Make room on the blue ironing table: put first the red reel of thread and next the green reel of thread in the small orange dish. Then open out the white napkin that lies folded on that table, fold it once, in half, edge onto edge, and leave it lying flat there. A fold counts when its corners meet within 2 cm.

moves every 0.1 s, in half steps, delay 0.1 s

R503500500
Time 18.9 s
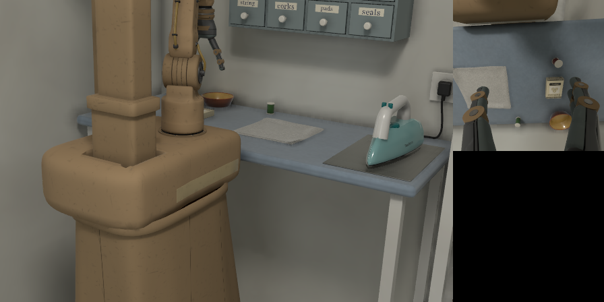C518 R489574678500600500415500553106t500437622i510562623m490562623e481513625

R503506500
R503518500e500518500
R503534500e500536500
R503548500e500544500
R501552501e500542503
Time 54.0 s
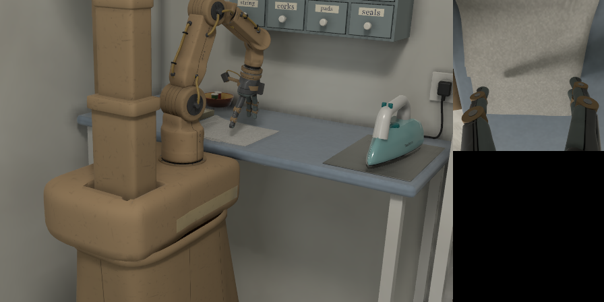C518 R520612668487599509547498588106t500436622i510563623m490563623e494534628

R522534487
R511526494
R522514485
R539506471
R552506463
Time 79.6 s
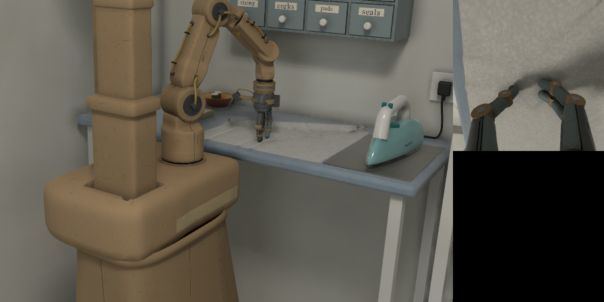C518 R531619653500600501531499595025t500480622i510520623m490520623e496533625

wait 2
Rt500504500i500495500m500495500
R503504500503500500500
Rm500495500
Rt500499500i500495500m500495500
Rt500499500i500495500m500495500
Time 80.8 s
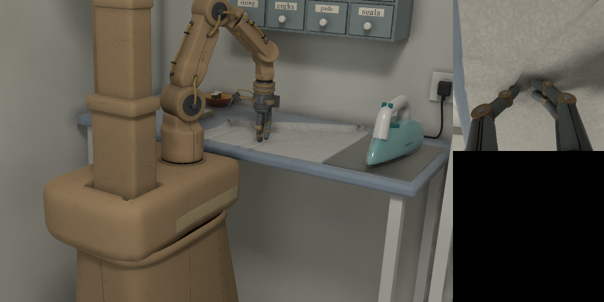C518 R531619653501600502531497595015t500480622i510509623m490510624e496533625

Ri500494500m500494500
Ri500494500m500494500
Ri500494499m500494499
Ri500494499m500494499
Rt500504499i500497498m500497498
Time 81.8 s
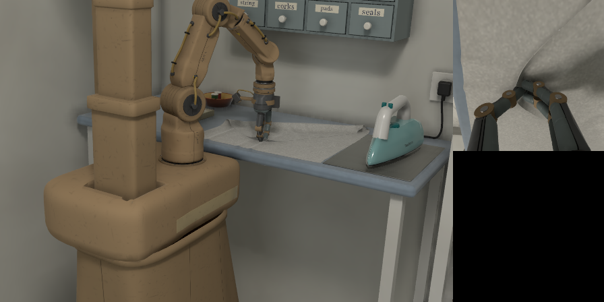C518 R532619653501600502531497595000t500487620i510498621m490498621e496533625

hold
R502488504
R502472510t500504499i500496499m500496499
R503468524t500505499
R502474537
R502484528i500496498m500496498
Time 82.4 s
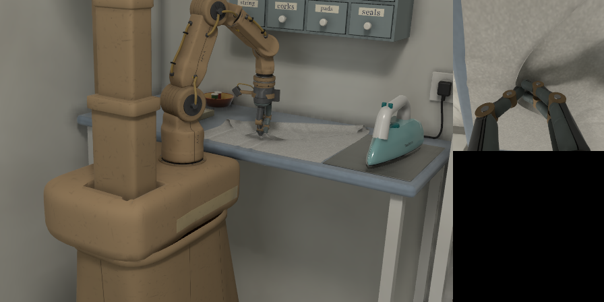C518 R532615656501600503531497595000t500487621i510497622m490497622e494533625

Rt500506498i500495498m500495498
hold
R503500500
hold
R503500503
R501492520500496500500m500495497
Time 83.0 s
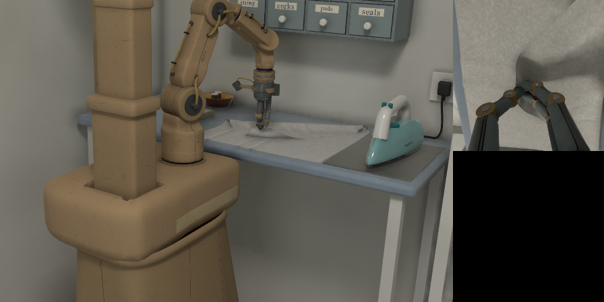C518 R532612659501600503531497595000t500487621i510497622m490497622e495533626

R501482544500490500500
R501476565500486500500
R500472575501484499500t500507498
R499472579507484495500
R499474582514484491500
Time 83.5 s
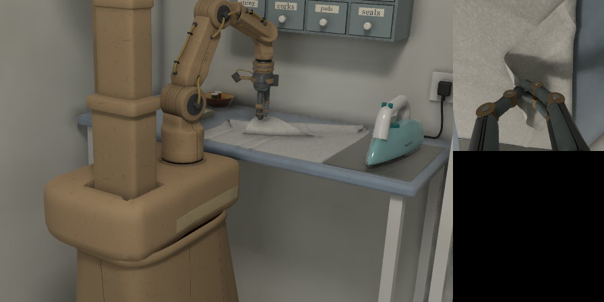C518 R531607672501600502522498598000t500487621i510497622m490497622e497536633

R498480584520482486500
R498486584527482481500t500507497
R498496584530482481500i500494497
R498506584530482481500
R499516582529482483500
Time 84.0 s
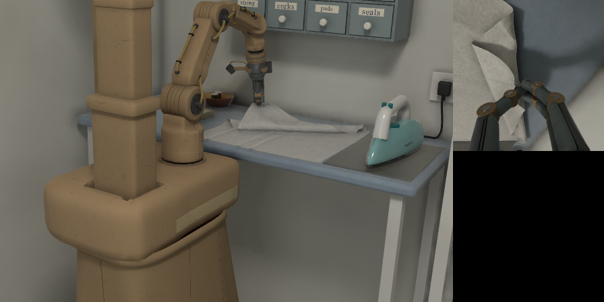C518 R530603695513597521504478597000t500488621i510497622m490497622e496538639

R501526581527482484500
R501530581526484486500
R499530579523484486500
R499532579519484488500
R500532578516484488500
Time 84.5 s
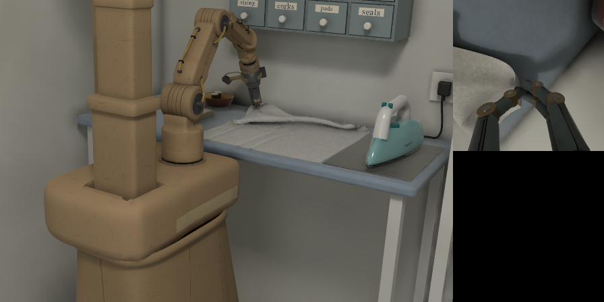C518 R530609718521587545484458589000t500488621i510497622m490497622e496543647

R501528568512486489500
R500522554509490492500
R501514533507494495500
hold
hold
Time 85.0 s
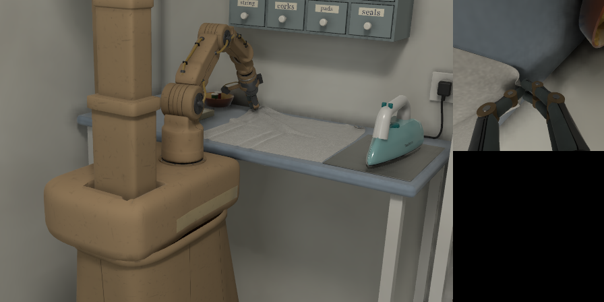C518 R529616735523581555471452583000t500488621i510497622m490497622e497553656

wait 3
Ri500495497
Rt500505498i500498498m500498498
Rt500501499i500507500m500508500
Rt500498501i500515501m500515501
Rt500497501i500516501m500516501
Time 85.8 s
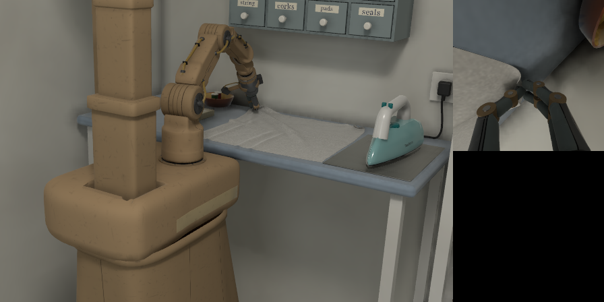C518 R529616735523580555471451582000t500489621i510500622m490500622e497553656

Ri500513501
Ri500507501m500506501
Ri500502500
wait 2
R498500511503500500500
R496500523507500498500
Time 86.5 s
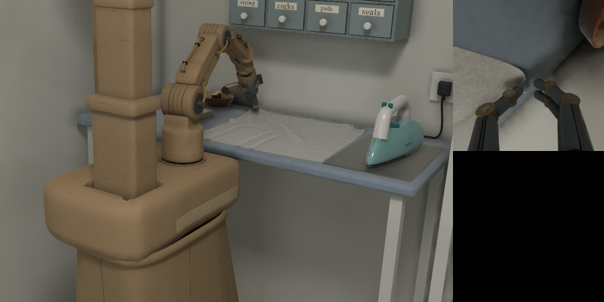C518 R529616735523580555471451582013t500486622i510513623m490514623e497553656

R495500527507500498500
R495500527507500498500
R496490523510500495500
R497478516512500495500
R498468506512500495500
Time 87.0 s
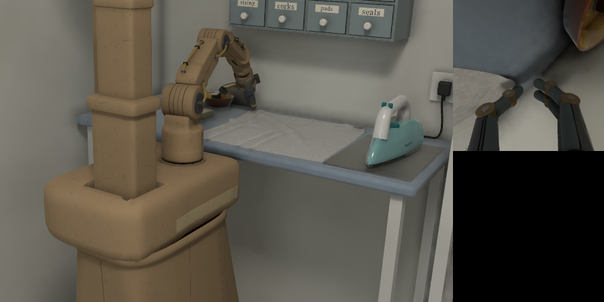C518 R528615742525576560470447579013t500486622i510513623m490514623e496557659

R500466500512500495500
R501476499
hold
hold
hold
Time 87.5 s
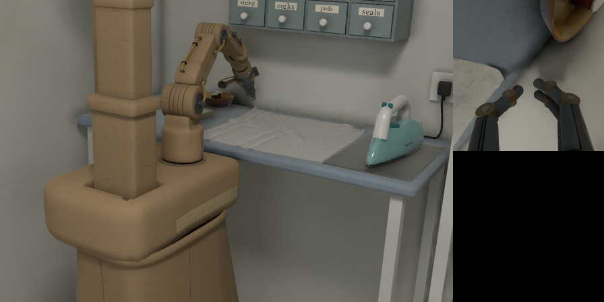C518 R527609743527570566468442575013t500486622i510513623m490514623e495553657

R510498477501512511500t500497500i500503500m500503500
R520496451501526523500
R531494429502540531500i500503500
R541496421504550538500
R554498425505556539500
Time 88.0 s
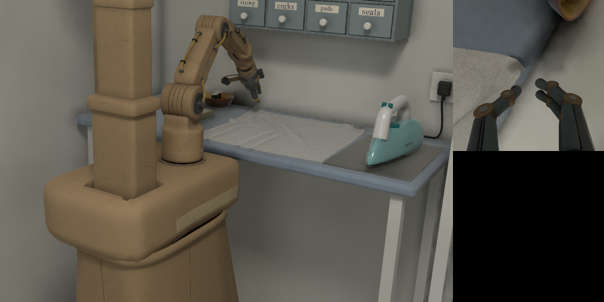C518 R532608731529574561496437578019t500483622i510516623m490516623e496548652

R567500434508558536500
R574500440510560533500
R576500442513562530500
R576502439513564528500
R574502437514564526500
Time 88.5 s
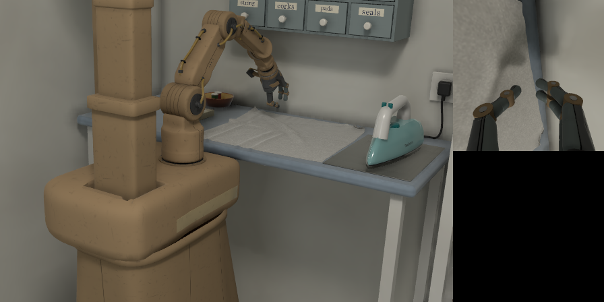C518 R550608714535578552556438556019t500483622i510517623m490517623e501544644

R573502439517564526500
R573504442518562524500
R578508451521562524500
R583510458524562521500
R585510458525562520500
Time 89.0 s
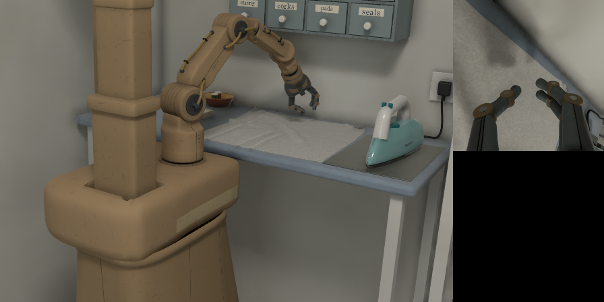C518 R570609699543579543587452502019t500483622i510517623m490517623e508545640

R585510458527560518500
R583512458525558517500
R576514460525552514500
R561518471519536506500
R546524485511520499500
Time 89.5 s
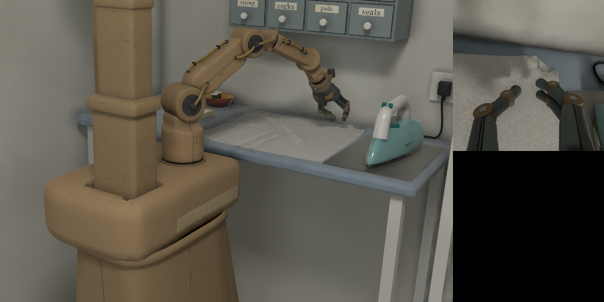C518 R591612687551578537580472448019t500483622i510517623m490517623e518553639

R535528496507510495500
R528528501504504493500
R526518504504502493500
R523506507504500493500
R523500507504500490500
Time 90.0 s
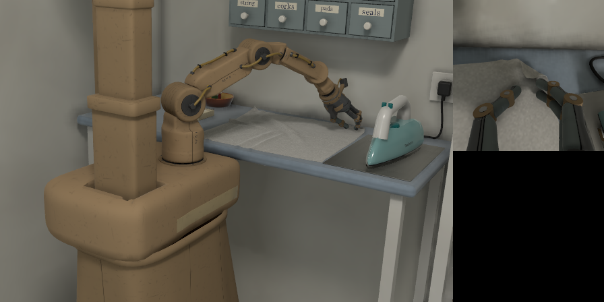C518 R600618687557573537575472440019t500483622i510517623m490517623e524561640

R523500507504500490500
R523500507505500491500
R525500508506500490500
R525500508506500490500
R523502507506500490500
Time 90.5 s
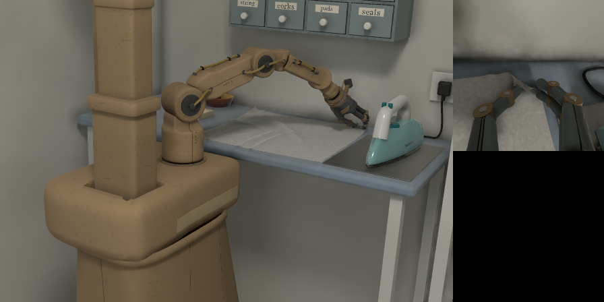C518 R606618689563566541573468439019t500483622i510517623m490517623e526566640

R523502507505502488500
R525500508505502488500
R525500508505500491500
R522498506505500491500
R513484503
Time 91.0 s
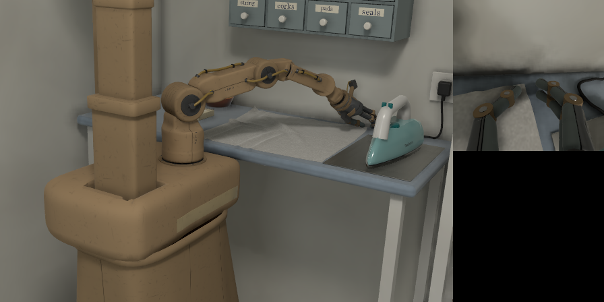C518 R613618692569558543569464437019t500483622i510517623m490517623e528573641

R504468501
R501460499
R501462499
R500478500
R500492500
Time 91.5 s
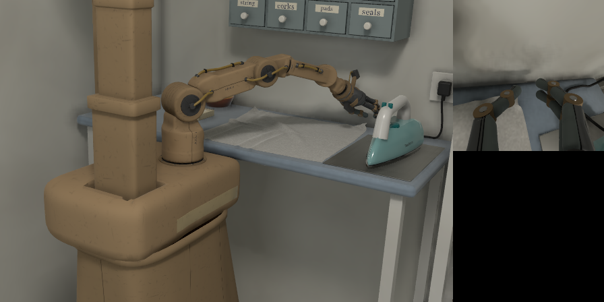C518 R614610692570556544568464437019t500483622i510517623m490517623e528572641

hold
hold
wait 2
R484498485487494502500t500497500i500503500m500503500
R466496469471486506500
R449492455457478512500t500497500
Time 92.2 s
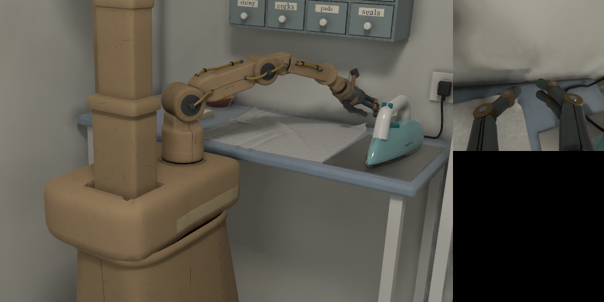C518 R612609691569558543570462439020t500482622i510517623m490517623e527569640

R440490444447470514500
R437492436444462515500
R441494434446454513500
R449498434448448510500
R455500433451446510500
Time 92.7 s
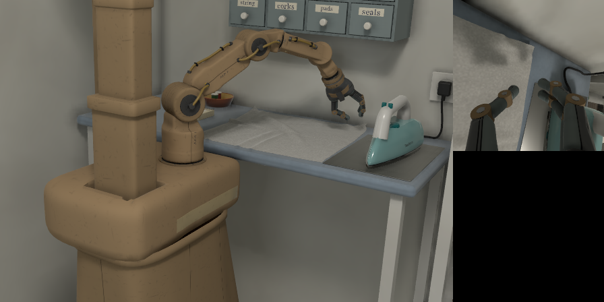C518 R597607675551581529586452484025t500480622i510519623m490519623e521554635

R459502432454442510500
R461502433458440511500
R462502434461438511500
R462502434462436512500
R462502431467436513500
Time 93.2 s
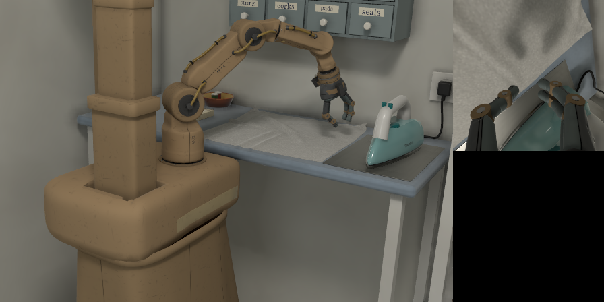C518 R585607657532593516580465549025t500480622i510519623m490520623e518547629

R462502429470436516500
R463504427475432516500
R464506426478430515500
R464506423482430514500
R463506421488430513500
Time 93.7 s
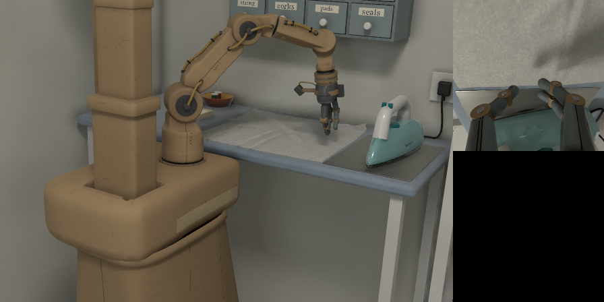C518 R574608638514599506536490593025t500480622i510519623m490520623e515543622

R466506424491432513500
R469508430491440513500
R478516443494458510500
R486522458498476506500
R493516478
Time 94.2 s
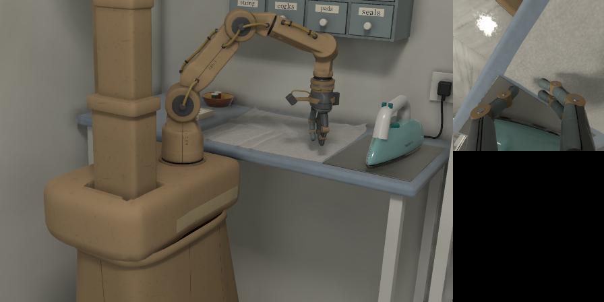C518 R565610618501600502482498598025t500480622i510519623m490520623e513540615

hold
hold
hold
hold
R503514500499500501500
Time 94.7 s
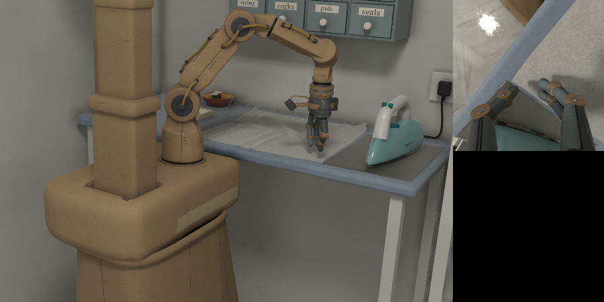C518 R564612616500600502478498598025t500480622i510519623m490520623e513540614

R503528500
R504530501
R501524501
R501518501
R501512501
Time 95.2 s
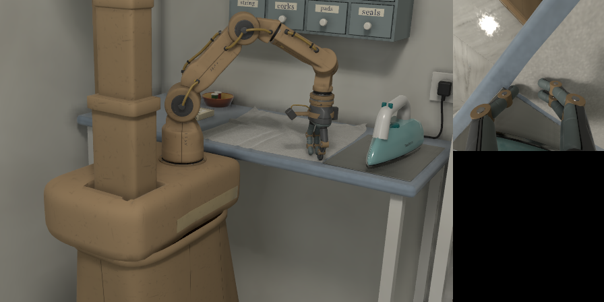C518 R564619616499600502478498598025t500480622i510519623m490520623e515542614

hold
R501506501
R501506501499500501500
hold
Rt500499501
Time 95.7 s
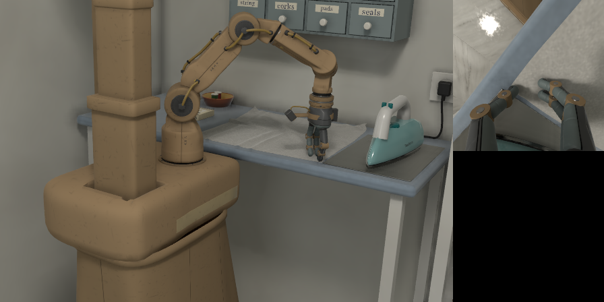C518 R564619616500600501478499598025t500480622i510519623m490520623e515542614

Rt500501501i500498500m500497500
R503506500503500500500t500504500i500496500m500495500
R503506500504500501500
Rt500504500i500496500m500495500
R502506504503500503500t500499500i500496500m500495500
R502506504i500496500m500495500
